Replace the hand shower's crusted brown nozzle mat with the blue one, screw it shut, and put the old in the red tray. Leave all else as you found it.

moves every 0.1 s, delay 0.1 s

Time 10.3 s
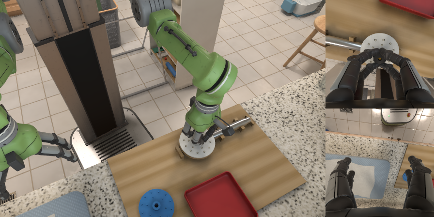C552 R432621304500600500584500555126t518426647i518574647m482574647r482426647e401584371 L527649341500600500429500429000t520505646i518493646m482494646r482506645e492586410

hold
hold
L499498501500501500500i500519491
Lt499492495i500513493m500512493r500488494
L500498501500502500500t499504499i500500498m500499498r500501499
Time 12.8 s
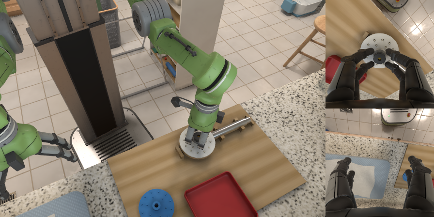C552 R431621304500600500584500555126t518426647i518574647m482574647r482426647e401584371 L528649341500600500558500581025t518520647i518480647m482479646r482521646e493596410

L499499501500553500500
L499500501500552500500
L500500501500552500500
L500499501500552500500
L500499501500552500500
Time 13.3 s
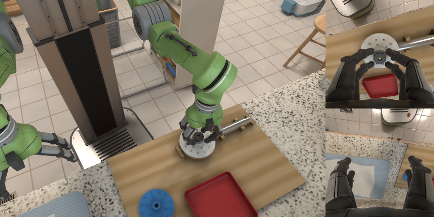C552 R431621304500600500584500555126t518426647i518574647m482574647r482426647e401584371 L527649341500600500600500498025t518520647i518480647m482479646r482521646e493598409

L499499501500553500500
L499499501500552500500
L500500501500552499500
L500500501500551500500
L499499501500545500500
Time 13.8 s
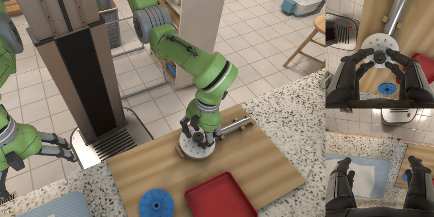C552 R431621304500600500584500555126t518426647i518574647m482574647r482426647e401584371 L528649341500600500556500417025t518520647i518480647m482479646r482521646e493601409

L499499501499535500500
L500499501500520500500
L500499501500507500500
hold
hold
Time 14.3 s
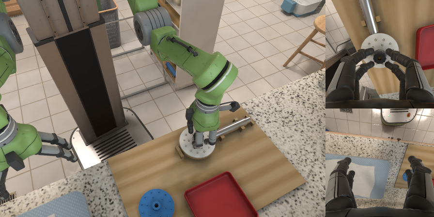C552 R431621304500600500584500555126t518426647i518574647m482574647r482426647e401584371 L527649341500600500516500401025t518520647i518480647m482479646r482521646e493602409

Lt500497500i500503500m500503500r500498500
L500499501500499500500t500495500i500505500m500505500r500496500
Lt500495500i500505500r500496500
L500499501500499500500t500495500i500505500m500505500r500496500
Lt500495500i500505500m500505500r500496500
L499500501500499500500t500495500i500505500m500505500r500496500
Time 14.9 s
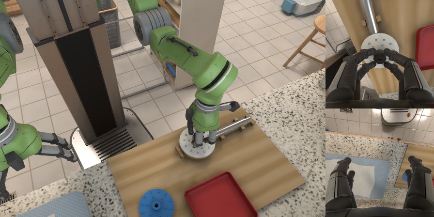C552 R431621304500600500584500555126t518426647i518574647m482574647r482426647e401584371 L527649341500600500517500402013t518514647i518485647m482485647r482517646e493602409

Lt500495500i500505500m500505500r500496500
L500499501500498500500t500495500i500501500m500505500r500495500
L500499501t500494499m500505500
L499499501500496500500t500498499i500502499m500501500r500499500
L499500501500489500500t500495497i500510496m500507496r500494497
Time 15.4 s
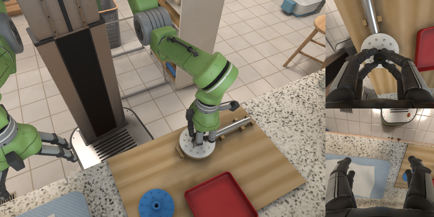C552 R432621304500600500584500555126t518426647i518574647m482574647r482426647e401584371 L528649341500600500520500402006t519509647i518487647m482489647r482513647e493602408

L499500501500480500500t500491495i500516493m500513493r500488494
L499500501499466500500t500491496i500514494m500512494r500489495
L499499501499453499500i500511496m500510496
L500498501500447500500i500510496m500510496r500491497
L500498501500445500500t499491496i500512495m500511495r500490496
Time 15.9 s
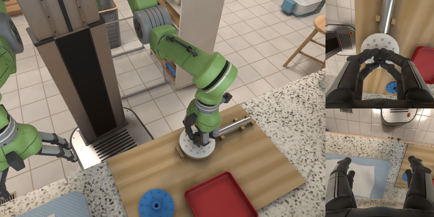C552 R432621304500600500584500555126t518426647i518574647m482574647r482426647e401584371 L527649341500600500571500429000t519508646i518492645m482493645r482509645e493600409

L500499501500445500500t499490496i500514494m500513494r500488495
L500499501500445500500t499489495i500514493m500514493r500487494
L500498501500445500500i500514493
L500498501500446500500i500515493
L500499501500446500500
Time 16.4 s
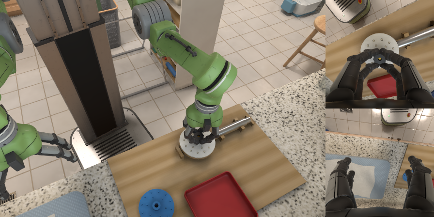C552 R431621304500600500584500555126t518426647i518574647m482574647r482426647e401584371 L527649341500600500598500522000t519507646i518493645m482493645r482508645e493596410

L499498501500445500500e500496500
L499498501500445500500
L500498501499445500500
L500498501499445500500
L499498502500445500500
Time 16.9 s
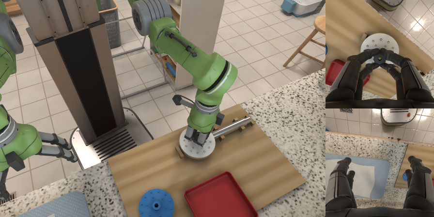C552 R432621304500600500584500555126t518426647i518574647m482574647r482426647e401584371 L528649341500600500533500594000t519507646i518493645m482493645r482508645e492593410

L499498502500446500500
L499499501500446500500
L499499501500445500500
L499498501500445500500
L499498501500446500500e500494500
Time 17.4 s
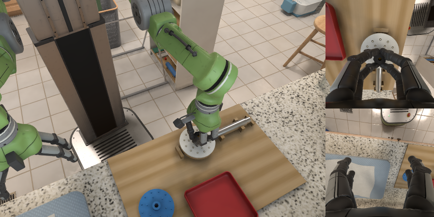C552 R432621304500600500584500555126t518426647i518574647m482574647r482426647e401584371 L528649341500600500438500579000t519507646i518493645m482493645r482508645e492588410

L499498501500445500500
L499498501500445500500
L499498501500445499500
L499498501500445499500
L499498501500447500500e500495500
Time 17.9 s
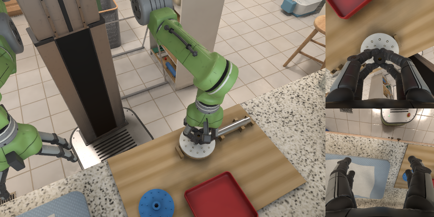C552 R432621304500600500584500555126t518426647i518574647m482574647r482426647e401584371 L527649341500600500400500490000t519507646i518493645m482493645r482508645e492584410

L500498501499454500500
L500498501500464500500
L499498501500479500500
hold
hold
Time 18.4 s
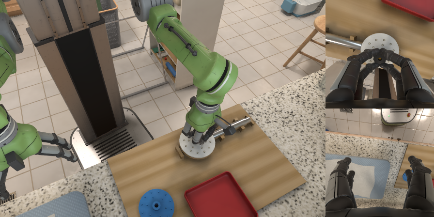C552 R432621304500600500584500555126t518426647i518574647m482574647r482426647e401584371 L527649341500600500426500433000t519507646i518493645m482493645r482508645e492582410

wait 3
L499497501
hold
hold
Li500514494
L499497501500501500500t499496497i500508496m500507496r500494497
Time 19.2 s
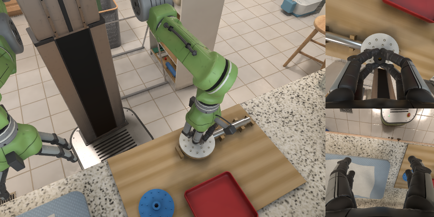C552 R432621304500600500584500555126t518426647i518574647m482574647r482426647e401584371 L527649341500600500425500433000t519507646i518493645m482493645r482508645e492582410

L499497501500502500500t499506500i500496500m500496500r500505501
L499498501500503500500t499513501i500488501m500487501r500512502
L499498501500509500500t499513501i500486501m500486502r500513502
L500498501500518500500t500512501i500486501m500486502r500512501
L500500501500533500500t500504500i500493500m500494501r500506500
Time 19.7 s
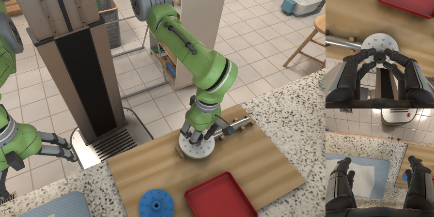C552 R431621304500600500584500555126t518426647i518574647m482574647r482426647e401584371 L527648341500600500416500445024t518520647i518480646m482480647r482520647e492582410

L500500501500547500500i500499500m500499500r500501500
L499500502500553500500t500498500
L499499501500554500500
L499500501500555500500t500499500r500499500
L500499501500555500500
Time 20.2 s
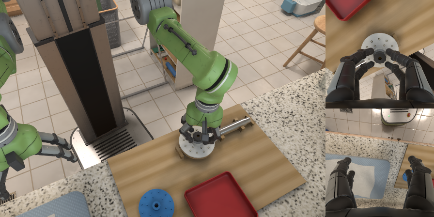C552 R432621304500600500584500555126t518426647i518574647m482574647r482426647e401584371 L527648341500600500406500535025t518520647i518479646m482479647r482521647e492586410

L500499502500555500500
L500499501500555500500
L500500501500554500500
L499500501500554500500
L500499501500555500500
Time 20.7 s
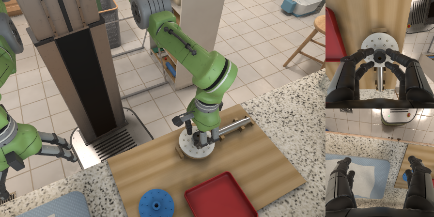C552 R432621304500600500584500555126t518426647i518574647m482574647r482426647e401584371 L527648341500600500479500598025t518520647i518479646m482479647r482521647e492589410

L500499501500555500500
L499499501500555500500
L499500501500555500500
L500500500500555500500
L500499501500554500500
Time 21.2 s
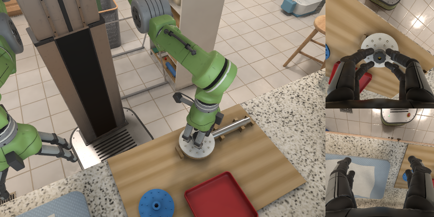C552 R431621304500600500584500555126t518426647i518574647m482574647r482426647e401584371 L527648341500600500572500569025t518520647i518479646m482479647r482521647e492593410

L499499501500554500500
L499499501500555500500
L500499501500555500500
L500499501500555500500
L500500501500555500500
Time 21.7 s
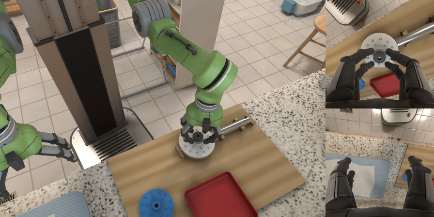C552 R431621304500600500584500555126t518426647i518574647m482574647r482426647e401584371 L527648341500600500597500476025t518520647i518479646m482479647r482521647e493596409

L499500501500554500500
L500499501500554500500
L500499501500553500500
L499500501500546500500
L499499501499536500500
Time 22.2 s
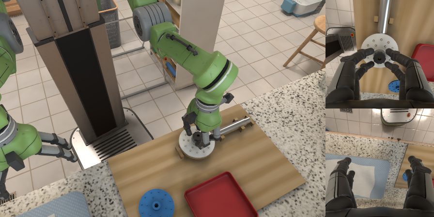C552 R432621304500600500584500555126t518426647i518574647m482574647r482426647e401584371 L527648341500600500537500407025t518520647i518479646m482479647r482521647e493599409

L500499501499520500500
L500499501500507500500
Le501510498
hold
hold
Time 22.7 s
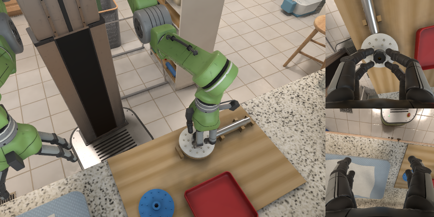C552 R431621304500600500584500555126t518426647i518574647m482574647r482426647e401584371 L527648341500600500519500402025t518520647i518479646m482479647r482521647e493601409

Le500504500
hold
hold
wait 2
L500500501
L500501502
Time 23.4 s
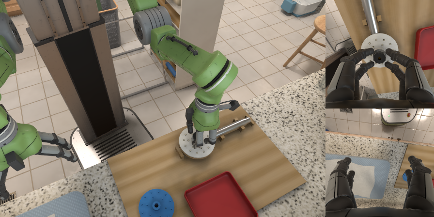C552 R431621304500600500584500555126t518426647i518574647m482574647r482426647e401584371 L527648341500600500519500402025t518520647i518479646m482479647r482521647e493601409

hold
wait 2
Lt500495500i500505500m500505500r500495500
L499499500500499500500
Lt500495500m500505500r500495500
L500499501500499500500t500495500i500505500m500505500r500495500
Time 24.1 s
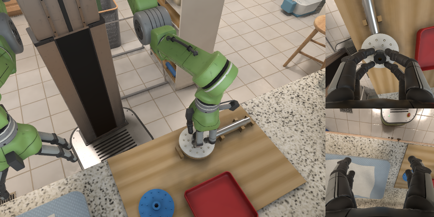C552 R431621304500600500584500555126t518426647i518574647m482574647r482426647e401584371 L527648341500600500520500402017t518516647i518483646m482483647r482517647e493601409

L500500501t500495500i500505500m500505500r500495500
L499500501500499500500t500495500m500505500r500495500
Lt500495500i500505500m500506500r500495500
L499499501500499500500t500499500i500505500m500506500r500494500
L499499501500498500500t500497499i500504499m500504498r500496498
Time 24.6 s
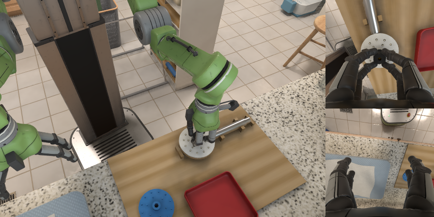C552 R432621304500600500584500555126t518426647i518574647m482574647r482426647e401584371 L527649341500600500521500402007t518511647i518488647m482488647r482512647e493601409

L499500501500495500500t500493497i500509496m500510495r500490495
L500500501499489499500t500488495i500515493m500515492r500484492
L500500501499480499500t500488494i500515492m500516492r500484492
L499499501500466500500
L500499501500453501500
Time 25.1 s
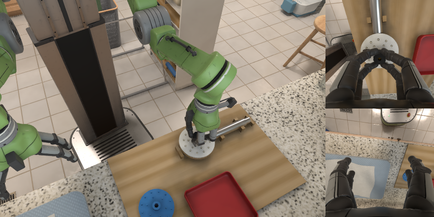C552 R431621304500600500584500555126t518426647i518574647m482574647r482426647e401584371 L527649341500600500543500410000t519507646i518491645m482490646r482510646e493600409

L500498500500447500500
L500498501500446500500e500495499
L500498501500445500500
L500498501500445500500
L500498501500446500500
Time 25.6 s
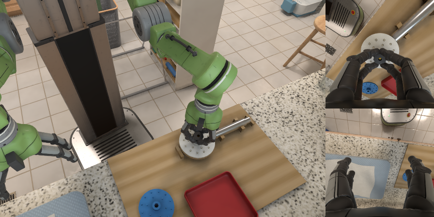C552 R432622304500600500584500555126t518426647i518574647m482574647r482426647e401584371 L527649341500600500599500485000t519506645i518492645m482490646r482509645e493597410

L500498501500446500500
L500498501500446500500
L499498501500445500500e500495499
L499498501500446500500
L499498501500446500500
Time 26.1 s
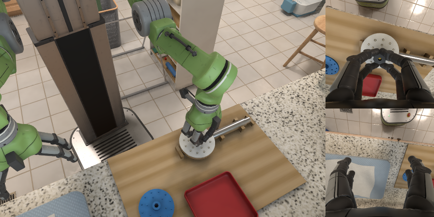C552 R432621304500600500584500555126t518426647i518574647m482574647r482426647e401584371 L527649341500600500566500575000t519506645i518493645m482492645r482508645e492594410

L499498502500445500500
L499498501500446500500
L499498501500446500500
L499498501500446500500
L499498501500446500500e500494500
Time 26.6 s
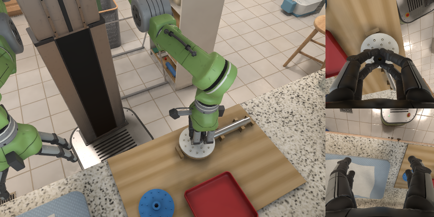C552 R432621304500600500584500555126t518426647i518574647m482574647r482426647e401584371 L527649341500600500473500596000t519506645i518493645m482492645r482508645e492590410

L500498501500445500500
L500498501500445500500
L499498501499445500500
L499498502499446500500
L499498501500446500500
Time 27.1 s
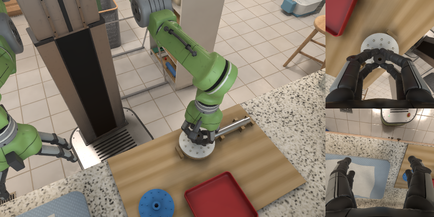C552 R432621304500600500584500555126t518426647i518574647m482574647r482426647e401584371 L527649341500600500404500529000t519506645i518493645m482492645r482508645e492586410

L500498501500446500500e501494498
L500498501500447500500
L499498501500454500500
L499498501500464500500
L500498501500480499500
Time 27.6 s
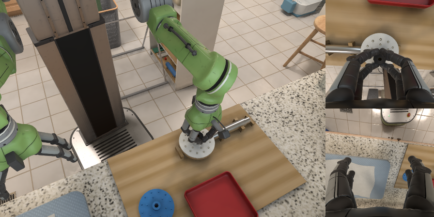C552 R432621304500600500584500555126t518426647i518574647m482574647r482426647e401584371 L527649341500600500418500442000t519506645i518493645m482492645r482508645e492582410

L500498501500493499500
L499498501500499500500
hold
Lt499494497i500511495
Lt499498499i500506497m500507497r500493497
L500498502500501500500t499508501i500495500m500495500r500504500
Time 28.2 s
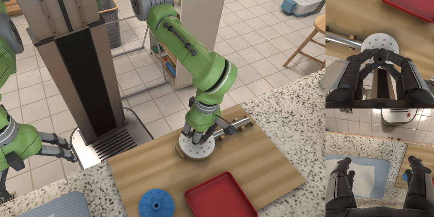C552 R432621304500600500584500555126t518426647i518574647m482574647r482426647e401584371 L527649341500600500426500433000t519506645i518493645m482493645r482508645e492582410

L500498502500502500500t499514502i500488502m500488502r500512502
L499498501500504500500t499514502i500486502m500486501r500513501
L499499501500509500500t499513501i500487502m500487501r500513501
L499500501500517500500t500505501i500495501m500494501r500506501
L500500501500533500500t500501500m500499500r500501500
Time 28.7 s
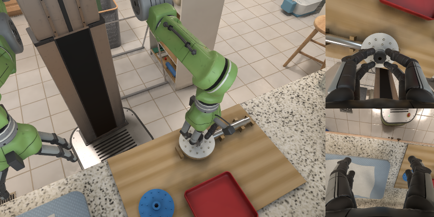C552 R431621304500600500584500555126t518426647i518574647m482574647r482426647e401584371 L527648341500600500419500441027t518522647i518479647m482479646r482521646e492582410

L500499501500548500500t500498500i500501500
L500499501500554500500
L499499501500555500500m500501500
L499499501500556500500
L499499501500556500500
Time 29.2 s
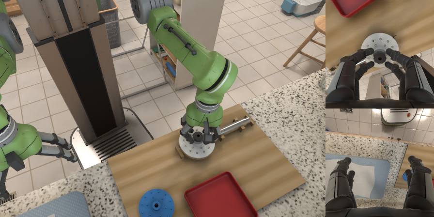C552 R432621304500600500584500555126t518426647i518574647m482574647r482426647e401584371 L527648341500600500403500526026t518521647i518479647m482479646r482521646e492585410

L500500501500556500500
L500500501500555500500
L500499501500556500500
L500499501500555500500
L500499501500555500500
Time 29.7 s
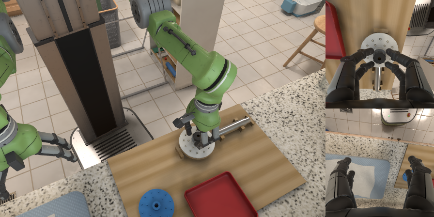C552 R432621304500600500584500555126t518426647i518574647m482574647r482426647e401584371 L527648341500600500472500596026t518521647i518479647m482479646r482521646e492589410

L499500501500556500500
L499500501500556500500
L500499501500556500500
L500499501500556500500
L500499501500555500500
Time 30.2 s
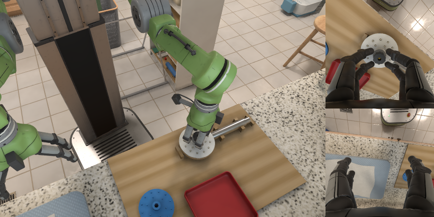C552 R431621304500600500584500555126t518426647i518574647m482574647r482426647e401584371 L527648341500600500568500574026t518521647i518479647m482479646r482521646e492593410

L499499501500556500500
L499499501500556500500
L499500501500556500500
L500500501500555500500
L500499501500555500500
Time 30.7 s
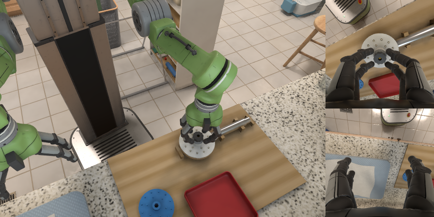C552 R431621304500600500584500555126t518426647i518574647m482574647r482426647e401584371 L527648341500600500598500480026t518521647i518479647m482479646r482521646e493596410

L500499501500555500500
L500499501500555500500
L500500501500554500500
L499500501499547500500
L499499501499536500500
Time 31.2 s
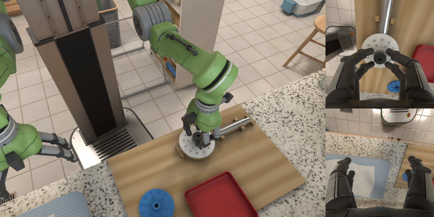C552 R431621304500600500584500555126t518426647i518574647m482574647r482426647e401584371 L527648341500600500537500407026t518521647i518479647m482479646r482521646e493599409

L500499502500520499500
L500499501500507499500
L499500501500501500500
hold
Lt500497500i500503500m500502500r500498500
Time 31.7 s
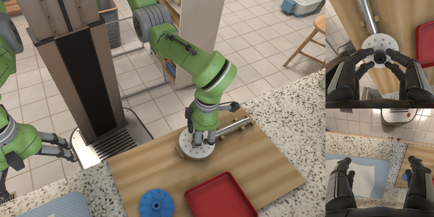C552 R431621304500600500584500555126t518426647i518574647m482574647r482426647e401584371 L527648341500600500512500401026t518521647i518479647m482479646r482521646e493600409

Lt500495500i500505500m500505500r500495500
L500499501500499500500t500495500i500505500
Lt500495500i500505500m500505500r500495500
L499499501500499500500t500495500i500505500m500505500r500495500
Lt500495500i500505500m500505500r500495500
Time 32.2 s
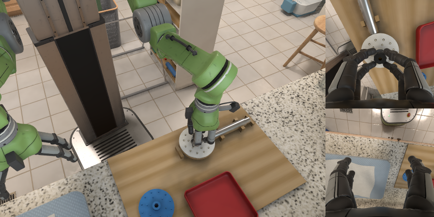C552 R431621304500600500584500555126t518426647i518574647m482574647r482426647e401584371 L527648341500600500513500401013t518514647i518485647m482485646r482515647e493599409

L499500500500499500500t500495500i500505500m500505500r500495500
Lt500495500i500506500m500505500r500495500
L500500501500499500500t500494500i500501500m500505500r500495500
L500499501500498500500t500494500i500500499m500505500r500494500
L499500501500495500500t500494499m500506499r500494499
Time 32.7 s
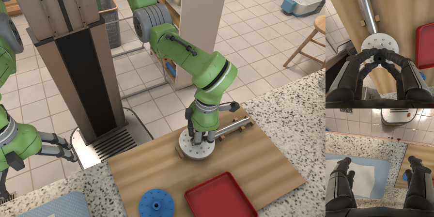C552 R431621304500600500584500555126t518426647i518574647m482574647r482426647e401584371 L527648341500600500515500401005t519509648i518488647m482490647r482511648e493599409

L499500501500489500500t500496499i500504499m500503499r500497499
L499500502500480500500t500492497i500511497m500510496r500491496
L499500502500466500500t499488495i500518494m500515493r500485493
L499500502500453500500t499489495i500515494r500487494
L500499501500446500500t499489494i500514493m500514493r500485493
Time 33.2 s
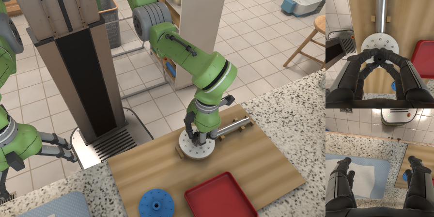C552 R432621304500600500584500555126t518426647i518574647m482574647r482426647e401584371 L527648341500600500560500420000t519506647i518492646m482493647r482508647e493597409

L500499501500444500500t499488494i500516493m500516493r500484493
L499499501500445500500t499487494i500517492m500517492r500483492
L499499501500445500500t499487494
L499499501500445500500
L500499501500445500500
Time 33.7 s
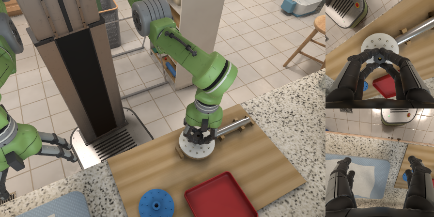C552 R432621304500600500584500555126t518426647i518574647m482574647r482426647e401584371 L527649341500600500600500509000t520506647i518492646m482494646r482507646e492593410

L500499502500445500500
L499499502500444500500
L499499501500445500500e500496500
L499499501500445500500
L499499501500445500500
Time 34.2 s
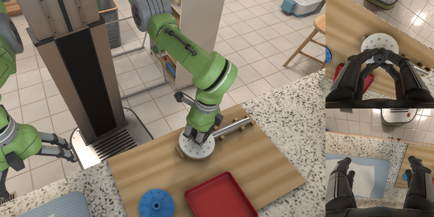C552 R432621304500600500584500555126t518426647i518574647m482574647r482426647e401584371 L527648341500600500545500589000t520505647i518492646m482494646r482506646e492590410

L499499501500444500500
L499499501500445500500
L499499501500445500500
L499499501500445500500
L499499501500445500500
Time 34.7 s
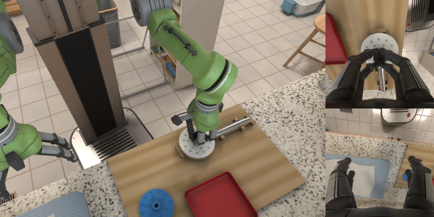C552 R432621304500600500584500555126t518426647i518574647m482574647r482426647e401584371 L527648341500600500448500586000t520505647i518492646m482494646r482506646e492585410

L499499501500444500500
L499499501500444500500e500495500
L499499501500445499500
L499499501500445499500
L499499501500445500500
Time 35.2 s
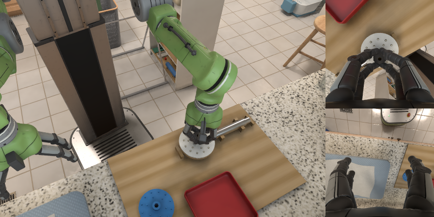C552 R432621304500600500584500555126t518426647i518574647m482574647r482426647e401584371 L527648341500600500400500501000t520505647i518492646m482494646r482506646e492581410

L499499501499446500500
L500499501500454500500
L500499501500464500500e501499499
L499499501500480500500
L499499501500493500500
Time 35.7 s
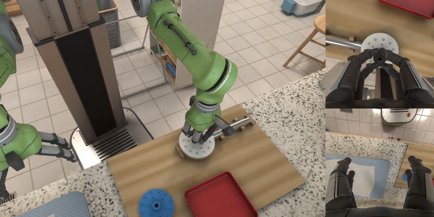C552 R431621304500600500584500555126t518426647i518574647m482574647r482426647e401584371 L527648341500600500425500434000t520505647i518492646m482494646r482506646e492579410

hold
hold
Lt499490495i500514493m500514493r500487493
L500499501500501500500t499500498i500504497m500503497r500498497
L500499501500502500500t499511500i500492500m500490500r500510500
L500499501500503500500t499515500i500488501m500486501r500514501
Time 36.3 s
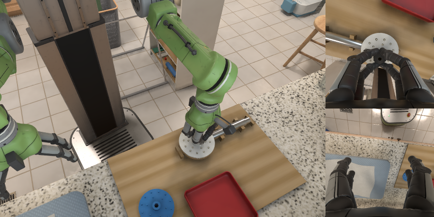C552 R432621304500600500584500555126t518426647i518574647m482574647r482426647e401584371 L527648341500600500425500434000t520507646i518491646m482493646r482509646e492579410

L499498501500509499500t499516500i500486501m500484501r500514501
L499499501500518500500t499510500i500488501m500487501r500511501
L499500501500532500500t500503500i500496500m500495500r500504500
L500499501499545500500t500499500m500501500r500500499
L500499501500551500500t500498500i500502500m500502500r500498500
